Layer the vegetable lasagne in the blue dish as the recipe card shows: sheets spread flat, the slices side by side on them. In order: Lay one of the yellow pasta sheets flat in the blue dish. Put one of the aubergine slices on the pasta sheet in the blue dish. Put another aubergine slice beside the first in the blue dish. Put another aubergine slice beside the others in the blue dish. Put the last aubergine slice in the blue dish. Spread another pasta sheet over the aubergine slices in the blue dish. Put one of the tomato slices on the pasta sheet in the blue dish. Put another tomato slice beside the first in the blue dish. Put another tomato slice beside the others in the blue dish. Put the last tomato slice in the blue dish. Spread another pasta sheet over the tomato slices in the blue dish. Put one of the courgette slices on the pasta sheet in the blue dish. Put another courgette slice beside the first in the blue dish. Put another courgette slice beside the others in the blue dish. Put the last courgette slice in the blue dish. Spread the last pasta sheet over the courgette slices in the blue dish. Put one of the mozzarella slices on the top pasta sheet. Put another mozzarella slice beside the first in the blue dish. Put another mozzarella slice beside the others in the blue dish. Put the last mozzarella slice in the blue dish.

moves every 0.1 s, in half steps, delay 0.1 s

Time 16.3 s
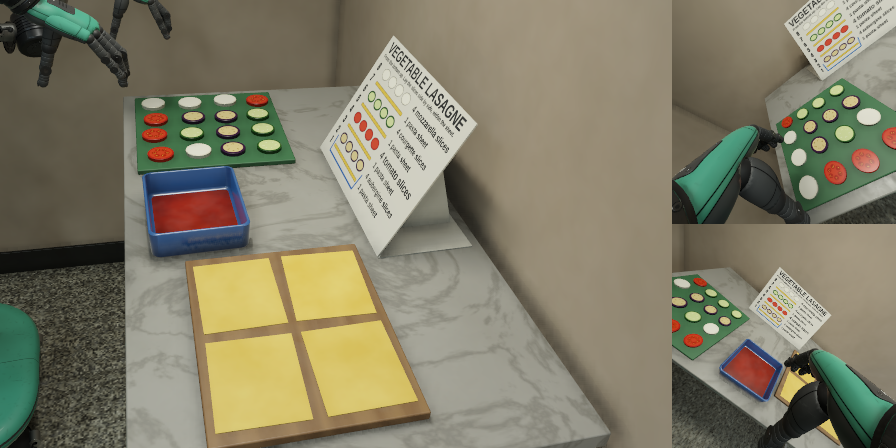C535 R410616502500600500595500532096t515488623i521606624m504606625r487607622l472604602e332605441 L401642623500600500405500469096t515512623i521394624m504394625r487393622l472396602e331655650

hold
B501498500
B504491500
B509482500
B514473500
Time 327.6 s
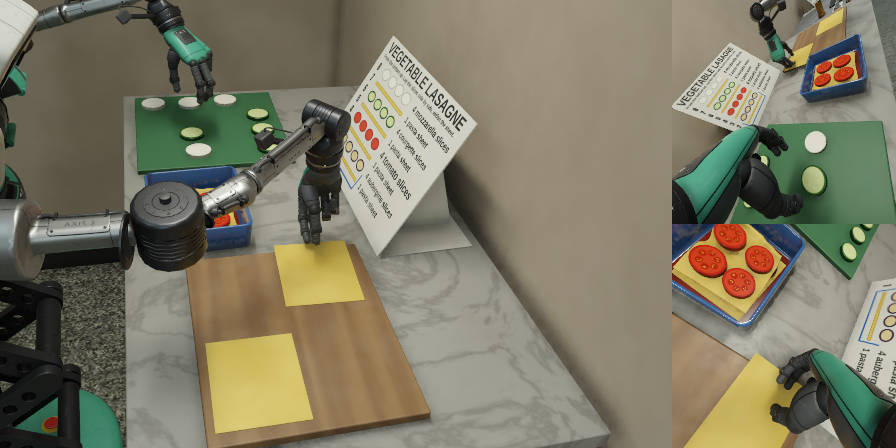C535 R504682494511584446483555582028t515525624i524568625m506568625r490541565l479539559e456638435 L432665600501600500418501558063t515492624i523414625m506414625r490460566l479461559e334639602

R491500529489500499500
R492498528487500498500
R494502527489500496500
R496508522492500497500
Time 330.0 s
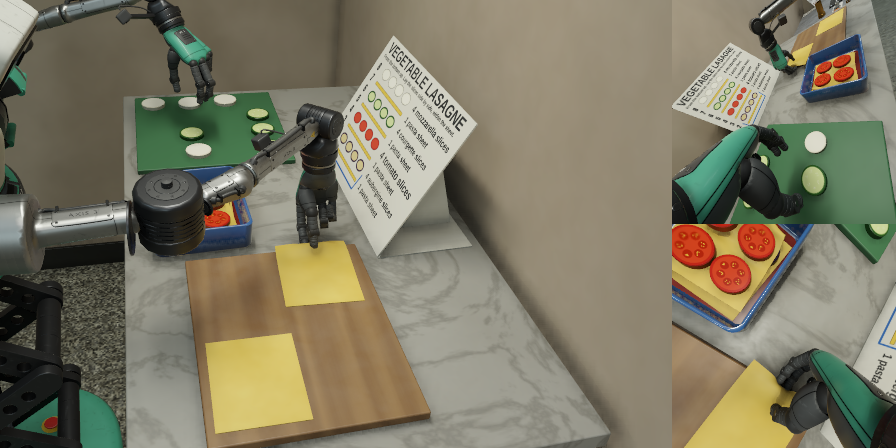C535 R504687497514575435485566574028t515525624i524568625m506568625r490541565l479539559e453639446 L432665600501600500418501558063t515492624i523414625m506414625r490460566l479461559e334639602

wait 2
R498498501
R495498504501500502500
R494498508
R492500512504500502500
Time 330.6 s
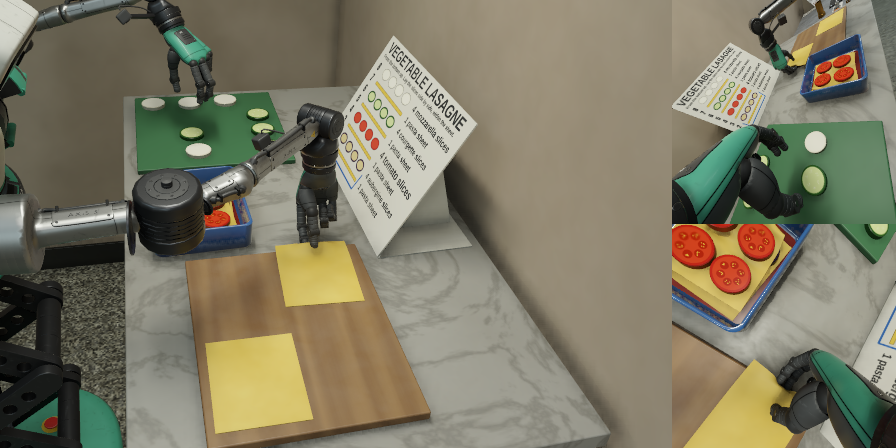C535 R504687497514575435485566574028t515525624i524568625m506568625r490541565l479539559e453639446 L432665600501600500418501558063t515492624i523414625m506414625r490460566l479461559e334639602

R489498512506500500500
R484498509507500502500e505496482
R480498501507500502500e506496473
R479498497506500500500
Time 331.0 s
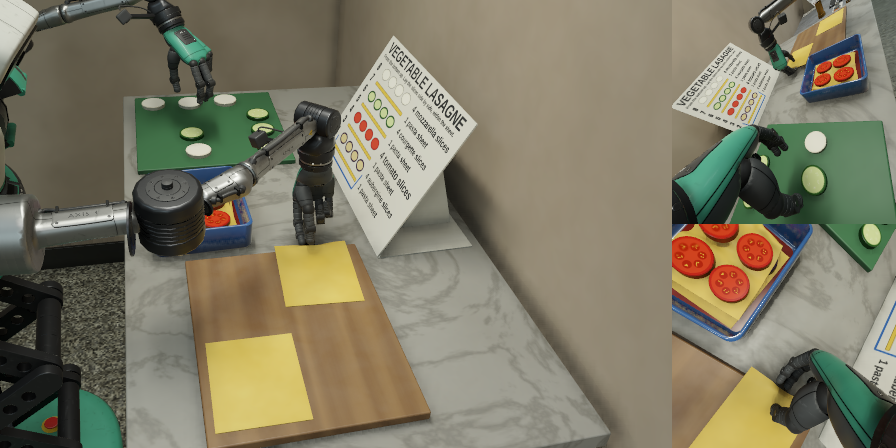C535 R501687500513577438485563576028t515525624i524568625m506568625r490541565l479539559e454639445 L432665600501600500418501558063t515492624i523414625m506414625r490460566l479461559e334639602

R479496497506500500500
R480500496504500502500
R487498498
R493500498501500502500
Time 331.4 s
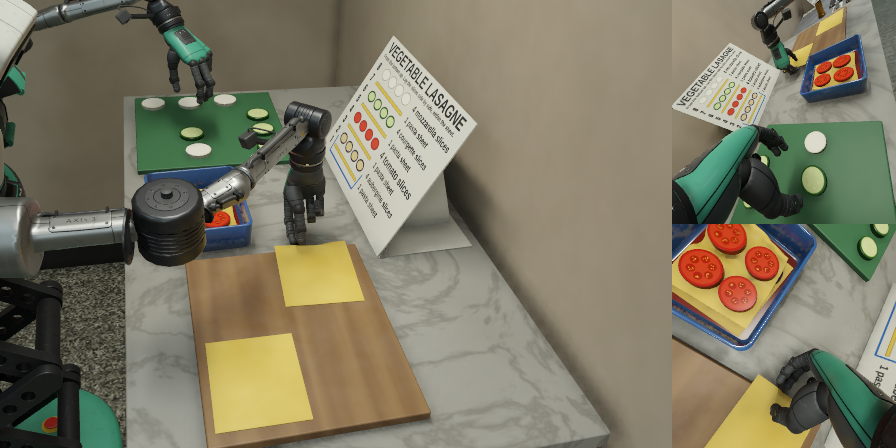C535 R497687499513580441484560578028t515525624i524568625m506568625r490541565l479539559e455639439 L432665600501600500418501558063t515492624i523414625m506414625r490460566l479461559e334638602

hold
hold
hold
R499500498
R497502497
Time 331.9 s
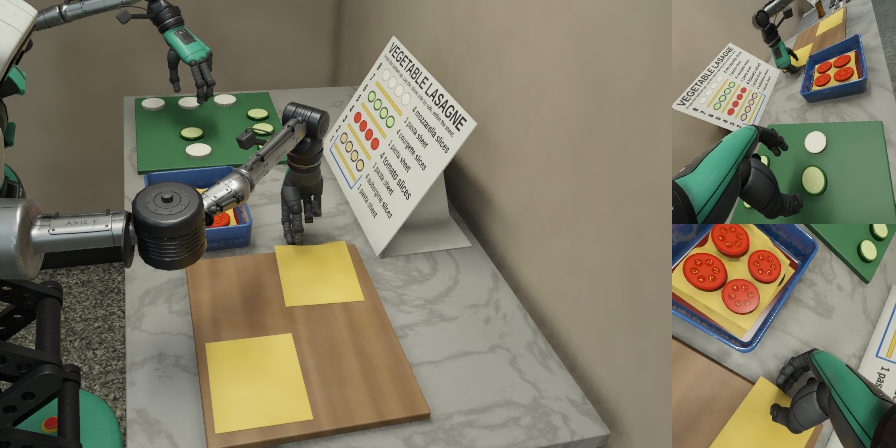C535 R496687499512580441484560579028t515525624i524568625m506568625r490541565l479539559e455640438 L432665600501600500418501558063t515492624i523414625m506414625r490460566l479461559e334638602

R497506497
R499506498
R500506500
R501506502
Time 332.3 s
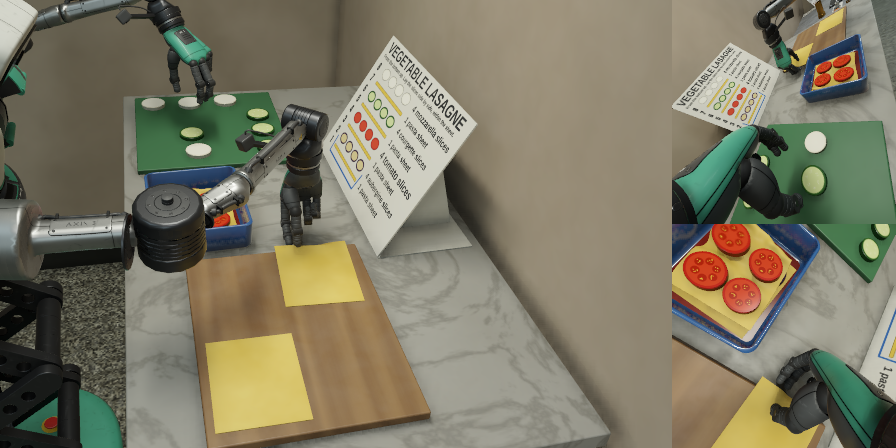C535 R496688499512580441484560579028t515525624i524568625m506568625r490541565l479539559e455640437 L432665600501600500418501558063t515492624i523414625m506414625r490460566l479461559e334638602

R498506501
R498506501
R500498500
Rm501502501
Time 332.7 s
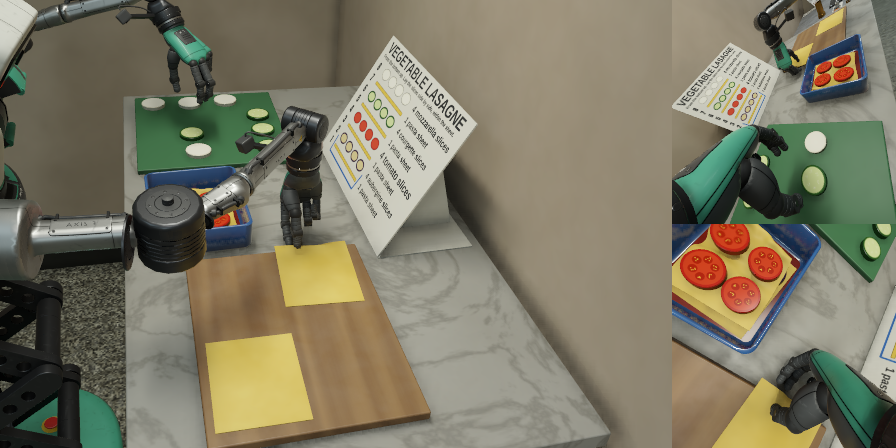C535 R496689499512580442484560579027t515525624i524568625m506566624r490541565l479539559e455641438 L432665600501600500418501558063t515492624i523414625m506414625r490460566l479461559e334638602

R500498497m501503501
hold
hold
hold
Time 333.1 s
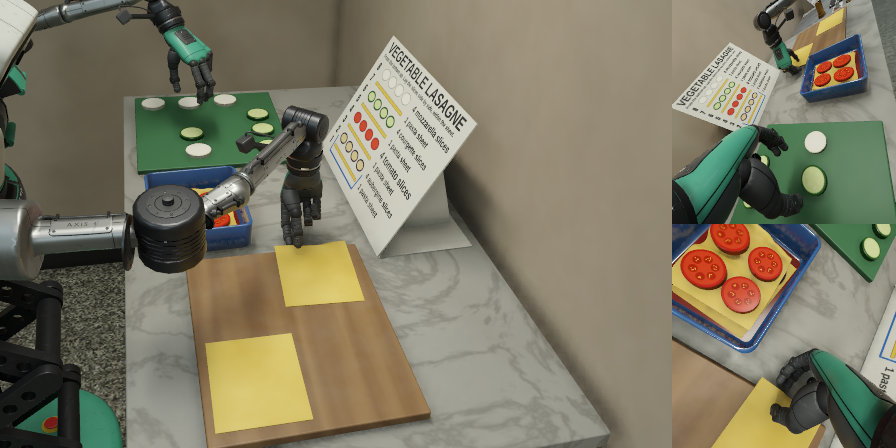C535 R496688499512580442484560579028t515525624i524568625m507568625r490541565l479539559e455641438 L432665600501600500418501558063t515492624i523414625m506414625r490460566l479461559e334638602

R497500500
R492500499m500501500
R485500498
R483500493
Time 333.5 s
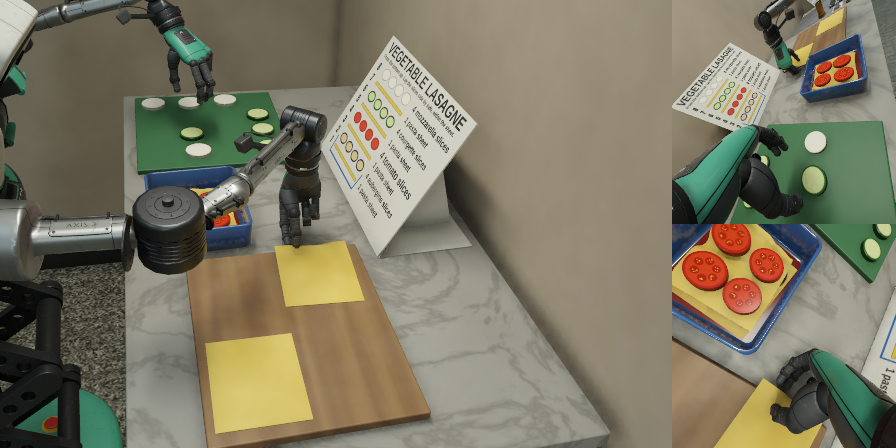C535 R495688499512580442484560579027t515525624i524568625m507568625r490541565l479539559e455641437 L432665600501600500418501558063t515492624i523414625m506414625r490460566l479461559e334638602

R484500488
R488500484
R493500482
R500500484m499501501
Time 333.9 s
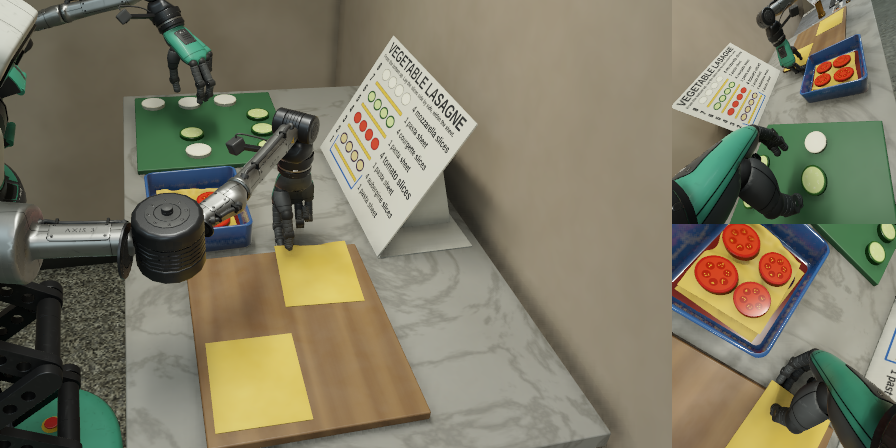C535 R492688496512580442484560579028t515525624i524568625m506568625r490541565l479539559e456641433 L432665600501600500418501558063t515492624i523414625m506414625r490460566l479461559e334638602

R505500488
R512500492500500500500
R517500495
R521500500
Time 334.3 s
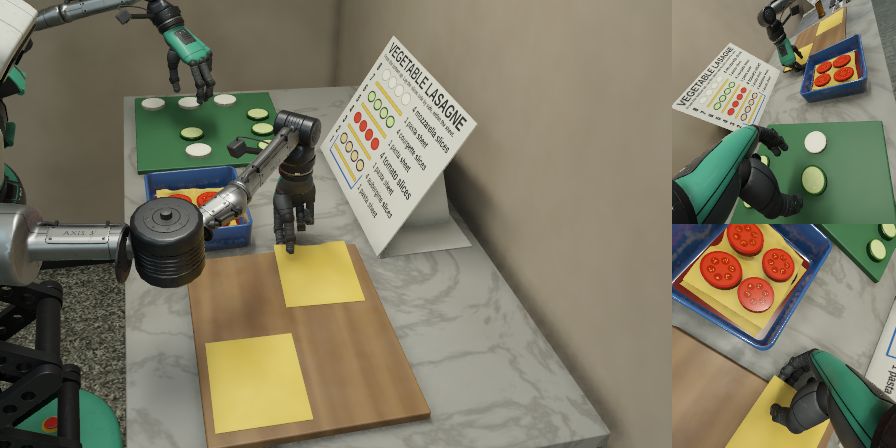C535 R494688494512580442484560579028t515525624i524568625m506568626r490541565l479539559e456641431 L432665600501600500418501558063t515492624i523414625m506414625r490460566l479461559e334638602

R524500503m501500500
R527500506
R527500506
R527500506
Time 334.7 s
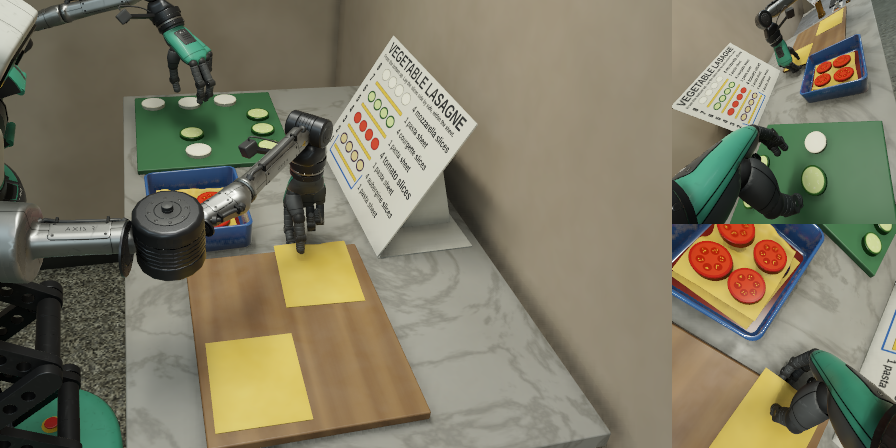C535 R499688495512580442484560579027t515525624i524568625m507568625r490541565l479539559e455641436 L432665600501600500418501558063t515492624i523414625m506414625r490460566l479461559e334638602

R521500506
R518500505
R514500504
Rm499501500
